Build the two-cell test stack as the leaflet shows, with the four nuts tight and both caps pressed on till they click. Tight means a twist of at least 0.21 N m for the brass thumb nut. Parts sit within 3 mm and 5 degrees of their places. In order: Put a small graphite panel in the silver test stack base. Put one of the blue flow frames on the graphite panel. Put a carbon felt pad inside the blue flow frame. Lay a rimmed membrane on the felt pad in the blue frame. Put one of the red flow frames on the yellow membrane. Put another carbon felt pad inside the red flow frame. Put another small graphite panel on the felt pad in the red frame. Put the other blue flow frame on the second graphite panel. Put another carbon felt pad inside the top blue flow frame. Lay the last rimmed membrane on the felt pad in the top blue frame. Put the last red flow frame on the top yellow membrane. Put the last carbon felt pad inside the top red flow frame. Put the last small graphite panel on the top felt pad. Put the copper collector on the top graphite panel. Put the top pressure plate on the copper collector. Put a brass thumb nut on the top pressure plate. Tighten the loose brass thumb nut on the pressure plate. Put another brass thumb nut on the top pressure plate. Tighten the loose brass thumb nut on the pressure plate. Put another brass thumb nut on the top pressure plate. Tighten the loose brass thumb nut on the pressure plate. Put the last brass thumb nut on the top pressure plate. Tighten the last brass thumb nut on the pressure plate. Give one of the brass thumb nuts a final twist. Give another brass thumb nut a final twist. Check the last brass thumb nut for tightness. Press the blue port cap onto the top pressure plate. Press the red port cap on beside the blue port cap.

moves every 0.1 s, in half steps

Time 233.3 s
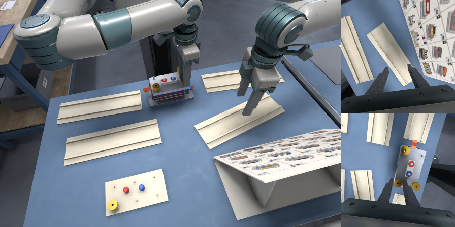C555 R507625374500600500463500593034e428557342 L554622342500600500502500400068e624561388

R499498501500358500500
R499498501500358500500
R500498503500358500500
R500498503500358500500
R499498501500358500500
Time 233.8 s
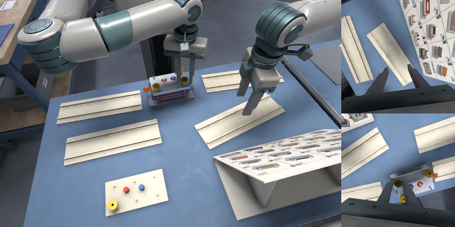C555 R507625374500600500401500513034e429559342 L554622342500600500502500400068e624561388

R499498501500358500500
R497500503500358500500
R497500503500358500500
R497498503500358500500
R497498503500358500500
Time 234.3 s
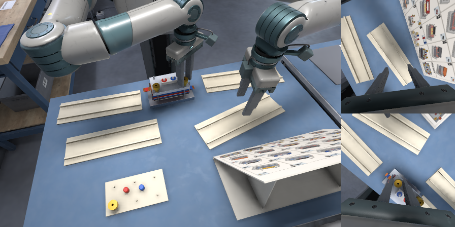C555 R507625374500600500441500420034e429561342 L554622342500600500502500400068e624561388

R497498503500358500500
R498498504500358500500
R498498504500400500466
R500498503499488499500
R498498504500572500500e500492500
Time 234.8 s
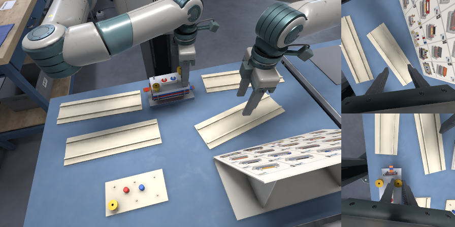C555 R507625374500600500500500400026e429563342 L554622342500600500502500400068e624561388

R497498503500622500500
R497498503500640500500
R497498503500642500500
R497498503500642500500
R497498503500642500500
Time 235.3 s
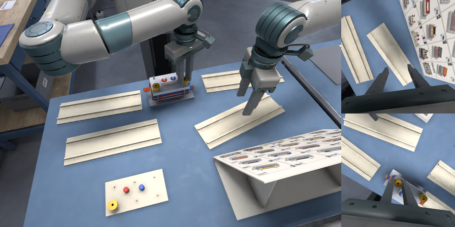C555 R507625374500600500415500448026e428561342 L554622342500600500502500400068e624561388

R499498501500642500500
R499498501500642500500
R499498501500642500500
R499498501500642500500e501486501
R497498503500642500500
